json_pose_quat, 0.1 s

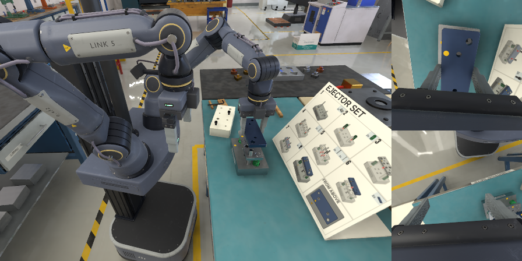R 302 -243 280, 0 0 -100, 0 100 0, 110. L 490 -16 138, 0 0 -100, 97 26 0, 58. Base. Camera 433 -616 589, -19 76 -62, 97 22 -2
{"right": {"position": [0.302, -0.243, 0.280], "rotation": [0.001, 0.000, -1.000, 0.000], "gripper": 0.110}, "left": {"position": [0.490, -0.016, 0.138], "rotation": [0.001, 0.608, 0.794, 0.000], "gripper": 0.058}, "base": [0.000, 0.000, 0.000]}

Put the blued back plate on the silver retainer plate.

{"left": {"position": [0.489, -0.023, 0.131], "rotation": [0.001, 0.614, 0.789, 0.000], "gripper": 0.048}}
